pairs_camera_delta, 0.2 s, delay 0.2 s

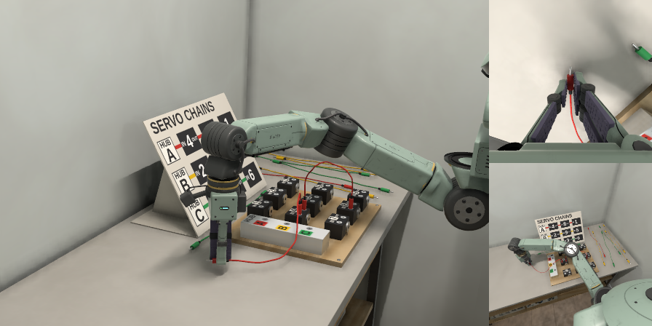R -49 190 1248, -4 95 30, -12 -30 95, 10. Base. Camera 604, 3 -95 -30

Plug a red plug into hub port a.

position x=-1 y=-5 z=+11 rotation rx=-0.6 ry=+14.7 rz=+4.7 grip=-3 | base forward=+0 left=+0 turn_left=+0.0
